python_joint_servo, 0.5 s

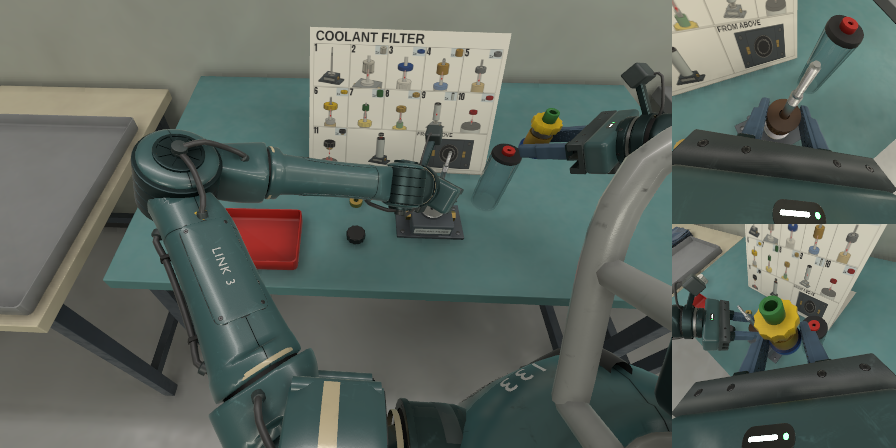R joints 83 52 -67 116 -104 54 20, 520 -90 1083, 57 60 -56, 72 -69 1, 43. L joints 108 36 -117 114 -132 36 68, 530 38 959, 61 -46 -64, -60 -80 0, 41. Torso joints 348. Base. Camera 34 207 1483, 60 4 -80, 6 -100 0
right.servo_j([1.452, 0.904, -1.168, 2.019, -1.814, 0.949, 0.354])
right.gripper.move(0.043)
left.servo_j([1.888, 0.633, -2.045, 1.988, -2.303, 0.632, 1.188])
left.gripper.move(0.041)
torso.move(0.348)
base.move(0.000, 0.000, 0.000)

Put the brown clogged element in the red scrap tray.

right.servo_j([1.454, 0.905, -1.166, 2.021, -1.814, 0.951, 0.356])
right.gripper.move(0.034)
left.servo_j([2.111, 0.633, -2.049, 1.986, -1.967, 0.631, 1.018])
left.gripper.move(0.032)
